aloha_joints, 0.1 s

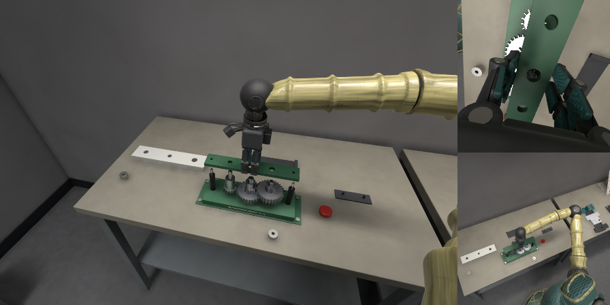R joints 112 56 71 122 99 83 2, 617 -220 164, 1 0 -100, 88 -47 1, 50. Torso joints 639. Base. Head -14 40. Camera 133 -22 647, 74 -19 -65, -25 -97 0
[1.953, 0.974, 1.244, 2.135, 1.736, 1.450, 0.040, 0.44, 0.639, 0.000, 0.000, 0.000, -0.253, 0.703]

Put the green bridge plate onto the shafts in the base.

[1.957, 0.983, 1.238, 2.171, 1.735, 1.446, 0.064, 0.35, 0.639, 0.000, 0.000, 0.000, -0.251, 0.703]
